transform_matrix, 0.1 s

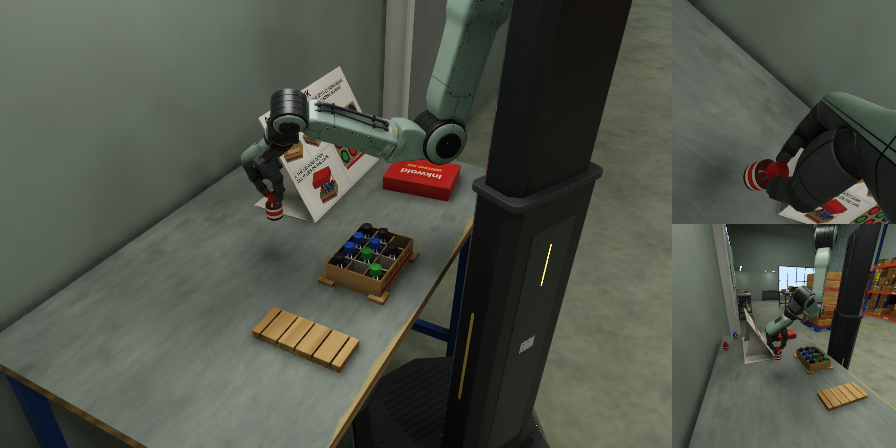R 294 383 161, -1 -23 -97, 96 26 -7, 9, tips 19 36 148, 21 73 150, 8 54 76, -13 51 67. Base. Camera -738 887 842, 69 -46 -56, -55 -83 -1
matrix: -0.265 0.964 -0.007 0.294 0.939 0.257 -0.228 0.383 -0.218 -0.067 -0.974 0.161; gripper: 0.009; thumb: 0.019 0.036 0.148; index: 0.021 0.073 0.150; middle: 0.008 0.054 0.076; ring: -0.013 0.051 0.067
base: 0.000 0.000 0.000

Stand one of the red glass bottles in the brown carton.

matrix: -0.265 0.964 -0.008 0.294 0.939 0.256 -0.229 0.383 -0.218 -0.068 -0.973 0.161; gripper: 0.000; thumb: 0.021 0.051 0.144; index: 0.023 0.058 0.145
base: -0.005 0.000 -0.006
